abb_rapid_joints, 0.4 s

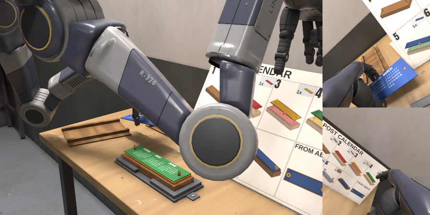R joints 70 67 -27 103 63 -115 2, 410 -427 323, 0 0 -100, 100 0 0, 96, tips 15 -12 123, 24 105 124, 6 106 125, -10 40 66, -22 39 60. L joints 13 22 -59 112 -10 -99 47, 422 32 81, 1 1 -100, -100 -4 -1, 53, tips 15 -9 124, 24 -77 125, 6 -78 125, -10 -41 62, -21 -40 56. Torso joints 655. Base. Camera -132 -714 441, 60 73 -33, 77 -63 -1
T_ROB_R: MoveAbsJ [69.9,67.0,-27.1,102.7,62.5,-115.3,1.6], vmax, fine, tool0;
T_ROB_R: g_MoveTo 96.0;
T_ROB_R: Set_thumb [15.0,-12.3,123.0];
T_ROB_R: Set_index [23.7,105.4,124.3];
T_ROB_R: Set_middle [5.9,106.1,125.3];
T_ROB_R: Set_ring [-10.2,40.4,65.9];
T_ROB_R: Set_little [-21.6,39.0,59.7];
T_ROB_L: MoveAbsJ [13.0,21.9,-59.2,112.5,-9.9,-99.3,46.8], vmax, fine, tool0;
T_ROB_L: g_MoveTo 53.0;
T_ROB_L: Set_thumb [15.3,-9.4,124.5];
T_ROB_L: Set_index [24.2,-77.0,125.2];
T_ROB_L: Set_middle [6.5,-77.7,124.8];
T_ROB_L: Set_ring [-10.3,-41.0,62.3];
T_ROB_L: Set_little [-21.1,-39.5,56.4];
Set_torso [654.8];
Set_base [0.0,0.0,0.0];

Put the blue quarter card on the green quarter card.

T_ROB_R: MoveAbsJ [69.9,67.0,-27.2,102.6,62.4,-115.2,1.6], vmax, fine, tool0;
T_ROB_R: Set_thumb [14.9,-11.9,123.1];
T_ROB_R: Set_index [23.8,105.4,124.3];
T_ROB_R: Set_middle [5.4,106.2,125.3];
T_ROB_R: Set_ring [-10.2,40.4,66.2];
T_ROB_R: Set_little [-21.1,39.2,59.5];
T_ROB_L: MoveAbsJ [-5.2,23.7,-62.0,111.9,-15.3,-110.5,60.9], vmax, fine, tool0;
T_ROB_L: g_MoveTo 38.0;
T_ROB_L: Set_thumb [15.8,-13.8,124.5];
T_ROB_L: Set_index [23.9,-74.6,125.0];
T_ROB_L: Set_middle [6.4,-76.3,124.5];
T_ROB_L: Set_ring [-10.5,-41.3,62.2];
T_ROB_L: Set_little [-21.1,-39.5,56.6];
Set_base [-0.1,0.1,0.0];
